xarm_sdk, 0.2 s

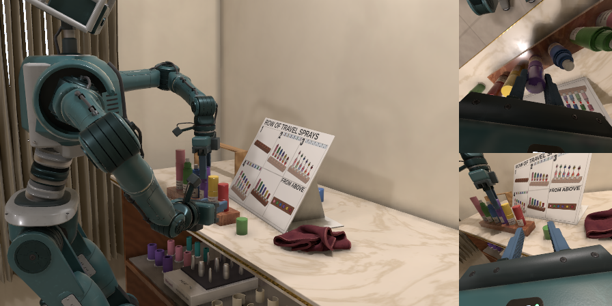R 372 -185 111, 64 77 -8, 77 -64 1, 45. L 400 107 119, 1 -2 -100, 44 90 -1, 31. Base. Camera 139 -1430 497, 21 96 -20, 98 -22 0
right.set_servo_cartesian([371.8, -185.0, 110.6, 173.8, -85.2, 56.4])
right.set_gripper_position(351)
left.set_servo_cartesian([400.3, 106.9, 119.5, -179.3, 0.9, 153.9])
left.set_gripper_position(239)
base.move(0.0, 0.0, 0.0)

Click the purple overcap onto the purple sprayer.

right.set_servo_cartesian([371.9, -184.9, 110.4, 174.0, -85.2, 56.3])
left.set_servo_cartesian([400.3, 106.9, 112.5, -179.3, 0.8, 153.9])
left.set_gripper_position(324)
